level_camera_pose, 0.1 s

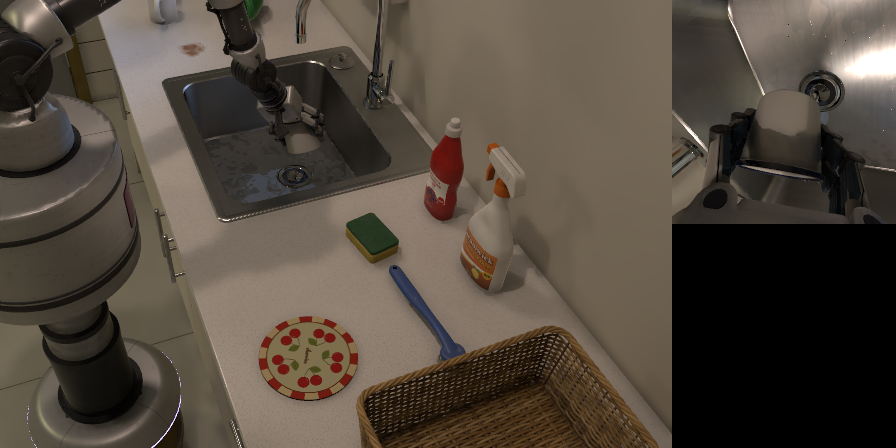R -41 1003 1308, 38 86 34, -92 33 19, 81. Camera 1879, 3 71 71, 100 -4 0
R490751577538586534408533519081

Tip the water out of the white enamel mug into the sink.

R490754577540585535410528535063
